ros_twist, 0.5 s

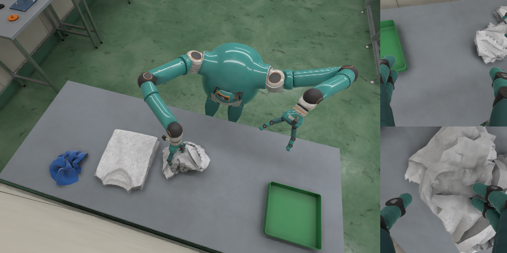R 595 -181 125, 17 3 -98, -95 26 -16, 85, tips 0 -54 146, 12 48 147, -12 48 147. L 439 268 318, 61 -35 -71, -39 -91 12, 126, tips 0 75 145, 12 -74 147, -12 -74 147. Base. Camera 961 -3 1218, -45 -13 -88, -28 96 1

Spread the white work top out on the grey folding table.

right_twist: {linear: {x: 0.004, y: 0.002, z: -0.020}, angular: {x: 0.00, y: 0.00, z: 0.00}}
right_gripper: {position: 0.067}
right_thumb: {thumb_x: 0.000, thumb_y: 0.011, thumb_z: 0.000}
right_index: {index_x: 0.000, index_y: -0.011, index_z: 0.000}
right_middle: {middle_x: 0.000, middle_y: -0.011, middle_z: 0.000}
left_twist: {linear: {x: 0.000, y: 0.000, z: 0.000}, angular: {x: 0.00, y: 0.00, z: 0.00}}
left_gripper: {position: 0.126}
left_thumb: {thumb_x: 0.000, thumb_y: 0.000, thumb_z: 0.000}
left_index: {index_x: 0.000, index_y: 0.000, index_z: 0.000}
left_middle: {middle_x: 0.000, middle_y: 0.000, middle_z: 0.000}
cmd_vel: {linear: {x: 0.000, y: 0.000}, angular: {z: 0.000}}
